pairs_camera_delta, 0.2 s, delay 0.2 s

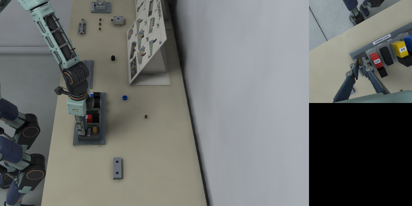R -279 97 1410, -7 69 72, 13 -71 70, 14. Camera 1157, 7 -70 -71

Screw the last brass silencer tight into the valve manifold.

position x=-1 y=+3 z=+0 rotation rx=-1.2 ry=+6.9 rz=+7.3 grip=-14
